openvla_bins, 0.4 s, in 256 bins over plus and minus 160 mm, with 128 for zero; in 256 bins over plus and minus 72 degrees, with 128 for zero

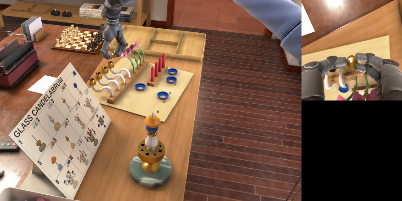R -189 -226 1584, -4 81 59, 64 -43 64, 19, tips 0 -24 158, 15 17 160, -15 18 160. Base. Camera 861, 3 -80 -59

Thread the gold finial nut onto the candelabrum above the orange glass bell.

129 60 69 129 112 116 7 128 128 128 128 128 128 128 128 128 128 128 128
